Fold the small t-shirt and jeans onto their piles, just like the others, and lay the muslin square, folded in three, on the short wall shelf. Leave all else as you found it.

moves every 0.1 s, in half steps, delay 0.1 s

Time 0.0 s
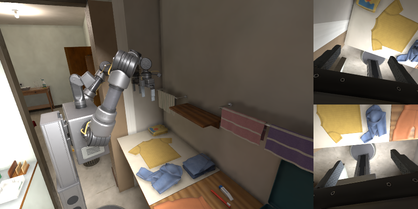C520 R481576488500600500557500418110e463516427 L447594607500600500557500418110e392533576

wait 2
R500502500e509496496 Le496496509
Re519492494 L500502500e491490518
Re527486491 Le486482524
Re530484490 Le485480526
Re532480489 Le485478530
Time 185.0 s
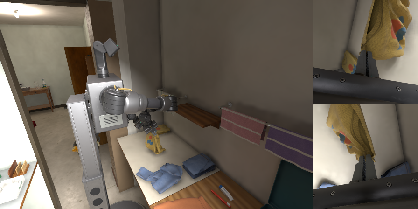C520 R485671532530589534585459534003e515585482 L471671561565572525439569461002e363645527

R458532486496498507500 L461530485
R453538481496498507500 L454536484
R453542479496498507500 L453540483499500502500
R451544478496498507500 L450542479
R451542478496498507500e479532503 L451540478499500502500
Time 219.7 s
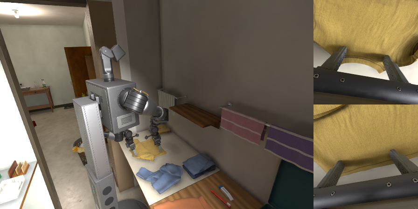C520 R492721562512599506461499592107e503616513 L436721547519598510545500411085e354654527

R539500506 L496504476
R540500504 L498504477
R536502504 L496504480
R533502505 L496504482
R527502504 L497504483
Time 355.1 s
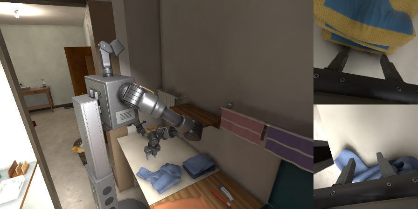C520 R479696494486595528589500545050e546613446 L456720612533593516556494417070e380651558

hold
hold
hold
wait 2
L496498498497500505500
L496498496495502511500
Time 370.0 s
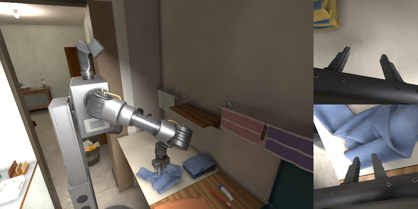C520 R494700458498599511588497547028e519598406 L471687583536593508522500402070e404648531

R453522510487494498500e489524566
R458520508488494496500
R468514506490496497500
R474510503492498498500
R486504502
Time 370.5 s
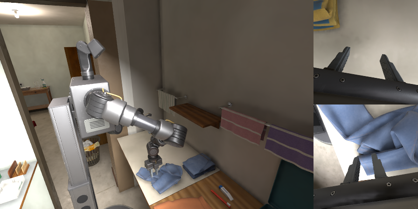C520 R483705460500600501586500551028e517603418 L471687583536593508522500402070e404648531

hold
hold
R501508498503500495500
R503514499505500489500
R503522499508502484500
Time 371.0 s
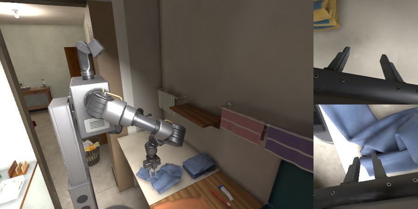C520 R482706460502600501586498551028e516605419 L471687583536593508522500402070e404648531

R505524503510504480503
R504530502511504479500
R503530504510502480500
R501528503510502485496
R502524501508502488500
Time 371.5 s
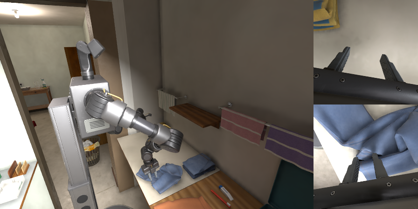C520 R483713461518598508586480548031e512612416 L471687583536593508522500402070e404648531

R501522498
R501522498
R500522500
R500520500e496506507
R500514500
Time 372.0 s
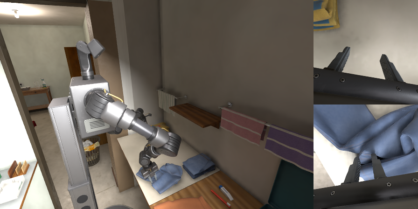C520 R483719461521597511585476547026e510615416 L471687583536593508522500402070e405648531

R498508499
R496504498
R495502497
R491502496
R489502495
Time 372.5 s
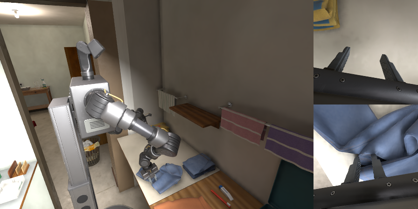C520 R483720461522597511585476547026e509615416 L471687583536593508522500402070e405648531

R487502494
R486502493
R486502493
R487500494
R489500495
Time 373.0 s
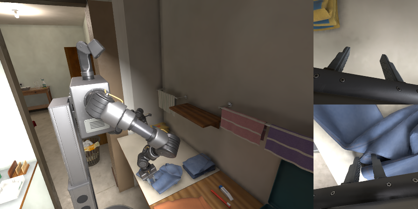C520 R480720459521597511585476547026e509616415 L471687583536593508522500402070e405648531

R493500496e494506490
R495502497497500505500e494508486
R496502498494500513500e496506487
R499504497490500520500
R496506498488500525500
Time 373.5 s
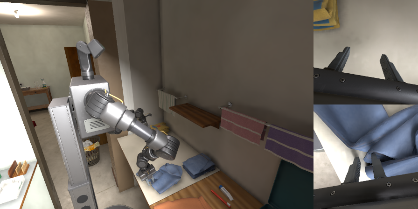C520 R478721458516598508586482547026e508617413 L471687583536593508522500402070e405648531

R496506498488500525500
R496504498489500521500
R497504496493500514500
hold
hold
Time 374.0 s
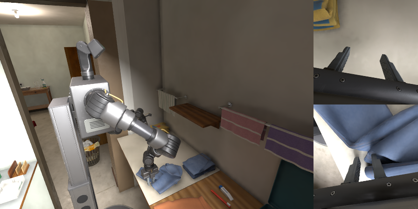C520 R478721458500600501588499548026e509616415 L471687583536593508522500402070e405648531

hold
R499502497501498494506
R502496496504496487500
R504494497506494483500
R506492496507494486500
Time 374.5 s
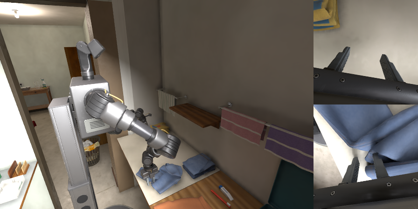C520 R479720458507600503586492550032e509616414 L471687583536593508522500402070e405648531

R504494500504496491500
R504498500
R504504504
R505508503500500500503
R504508502
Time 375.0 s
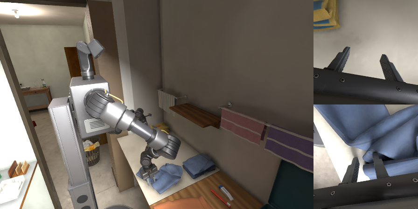C520 R480720458511599505585488551033e509616413 L471687583536593508522500402070e405648531

R504506500
hold
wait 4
R499500502500500500497
R501500503500500500493
R503500504
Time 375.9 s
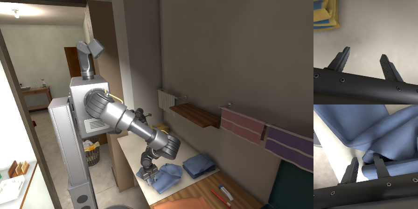C520 R480721458511599506585488551035e508617413 L471687583536593508522500402070e405648531

R504500504500500500494
R504500504
R503500504500500500494
R504500504
R504502504499500502495
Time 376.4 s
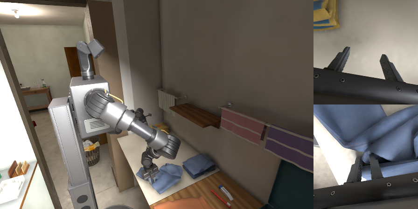C520 R481721459511599506585488551018e509616414 L471687583536593508522500402070e405648531

R504502504
R504500504499500502495
R504500504499500502500
R505502503498500504497
R505502503498500504500
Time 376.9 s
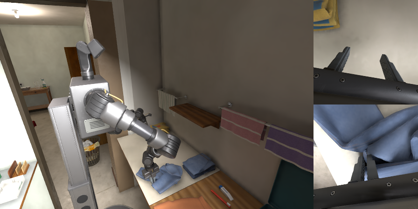C520 R482721460510599505585489551003e509616415 L471687583536593508522500402070e405648531

R505502503498500504500
R505502503498500504500
R504504502
R504504502499500502500
hold
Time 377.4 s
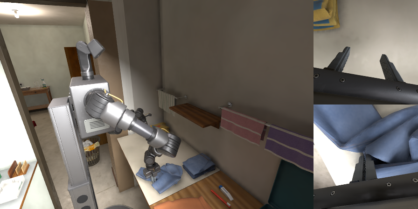C520 R483721461507600504585492551003e509615415 L471687583536593508522500402070e405648531

R502502501
hold
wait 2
R499498502
R499492502
R498482504501500498500
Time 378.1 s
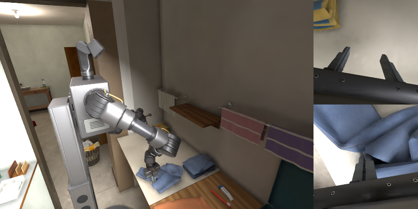C520 R483720461507600503585493551003e510615416 L471687583536593508522500402070e405648531

R496474503
R496468504502500496500e510484507
R493468505
R494474504501500498500
R496480503501500498500
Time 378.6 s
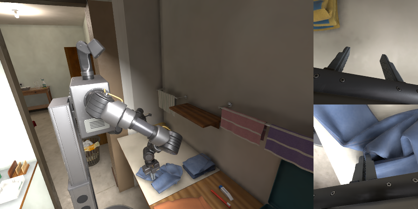C520 R482713462509600505585490551003e512612417 L471687583536593508522500402070e404648531

R499488502
hold
hold
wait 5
R502490501500502500500
R506478505503504499500
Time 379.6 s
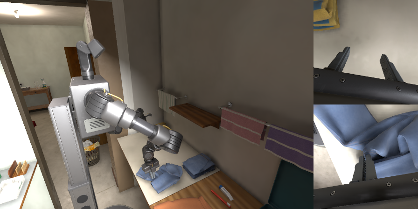C520 R482712462509599505585490551003e512611417 L471687583536593508522500402070e404648531

R511466510504506500500
R512462513504508500500
R513456513505508498500
R513450515507508499500
R515446514507510499500
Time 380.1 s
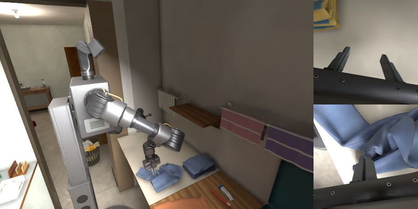C520 R485703465510599508588487546003e515606416 L471687583536593508522500402070e404648531

R521442517507512499500
R520440519507512499500e521460508
R519438521507510499500
R516434521507510499500
R516434521508512502500
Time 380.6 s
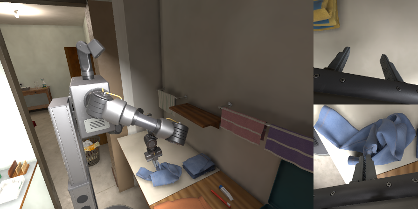C520 R489688469512598513592484537003e520597417 L471687583536593508522500402070e405648531

R518434522508512502500
R519436521509512500500
R519438521509512500500
R517440520508512502500e516442513
R514440521508512502500e517430520
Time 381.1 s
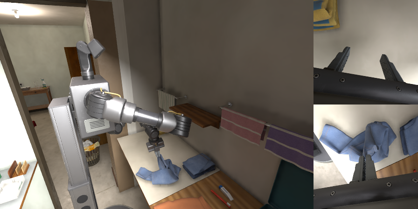C520 R494673474513597519595482526003e524586418 L471687583536593508522500402070e405648531

R512440521508510502500e513434518
R511442523508510502500e512448508
R510444525510510503500e508458502
R513442529511512501500
R511440532513512502500
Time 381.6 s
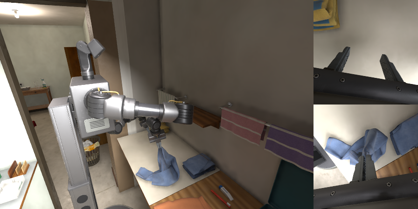C520 R497659480513596525597482516003e527573420 L471687583536593508522500402070e404648531

R510440534512512504500
R509440536512512504500
R507440535512512504500
R505442534512512504500
R507440535513512504500
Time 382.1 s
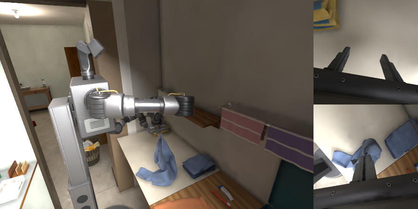C520 R499644488514593533599484504003e528563422 L471687583536593508522500402070e404648531

R510438538514512503500
R507438539514512503500
R507440539512512504500
R505440538512512504500e497458510
R505440538513512504500e497458505
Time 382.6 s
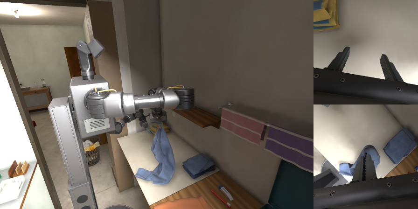C520 R501629498515590541599487492003e528554424 L471687583536593508522500402070e405648531

R504440538513512504500
R502440537513510504500
R500440536513510504500
R500442531512510504500
R499442533511512505500
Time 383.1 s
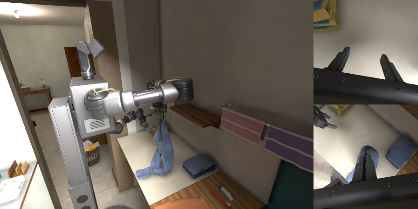C520 R501615507516586549598492481003e527545426 L471687583536593508522500402070e405648531

R499442533511512505500
R497440537512512508500
R496436538513510509500
R493434541513510509500
R492432543513512509500
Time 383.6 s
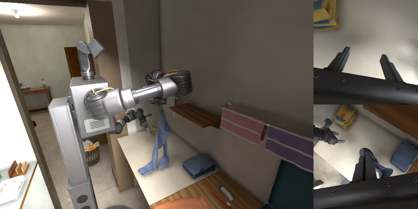C520 R501600515516582555596501472003e525538429 L471687583536593508522500402070e405648531

R490432547513512511500e486458520
R489430548513512511500e487460518
R492430547513510511500
R494434544514510512500
R495434542513510513500
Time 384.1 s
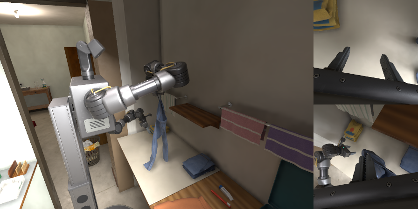C520 R499584527514577562592512463003e522529433 L471687583536593508522500402070e404648531

R491436540512510513500
R488438541513510511500
R488442541513510511500
R491444540511508510500
R494446535511508510500
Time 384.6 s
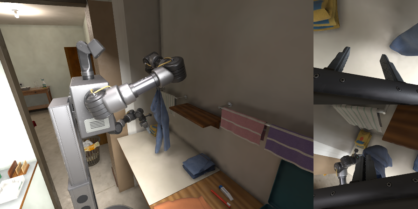C520 R497569537512572568587526457003e518524438 L471687583536593508522500402070e404648531

R493450532511508510500
R492454530509508509500
R491458527507506508500
R491464522506504505500
R494472517506504505500
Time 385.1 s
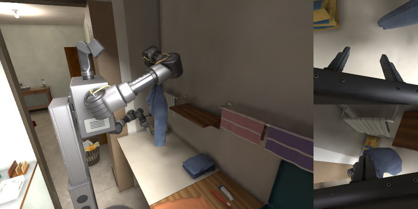C520 R495558545511569572582535454003e515521442 L471687583536593508522500402070e404648531

R498478513504504504500
R499486506504502502500
hold
hold
hold
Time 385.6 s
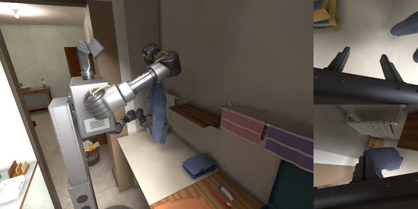C520 R494554547511567574580538454003e514520443 L471687583536593508522500402070e404648531

hold
hold
hold
hold
hold
